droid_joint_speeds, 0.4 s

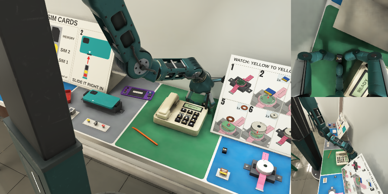R joints 11 14 60 21 -29 138, 531 -83 5, 14 -15 -98, -96 -24 -10, 30, tips 0 -23 137, 20 12 137, -20 12 137. Torso joints 841. Base. Camera -268 -554 734, 55 57 -61, 72 -69 0

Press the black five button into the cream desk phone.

[0.00, 0.00, -0.01, 0.01, 0.01, -0.01, 0.87, 0.000, 0.011, 0.002, -0.010, -0.008, 0.000, 0.014, -0.007, 0.000, 0.000, 0.000, 0.000, 0.000]
